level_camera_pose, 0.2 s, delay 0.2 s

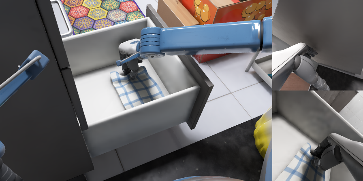R -11 748 652, 1 100 -2, -44 2 90, 4, tips 21 46 177, 34 71 178, 7 72 178, -14 58 82, -31 58 75. L -243 382 126, 0 100 0, 93 0 -37, 136, tips 21 16 175, 30 -149 177, 6 -149 178, -18 -150 173, -40 -147 146. Camera 911, 1 80 60, 100 -2 0
R497687413501600498456502590004t500500500i500500500m500500500r500500500l500500500 L439595281500600500593500463136t500500500i500500500m500500500r500500500l500500500

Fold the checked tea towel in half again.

R498685412502600496456504590000t504533488i495486494m500486491r500502497l500502497 L439596281
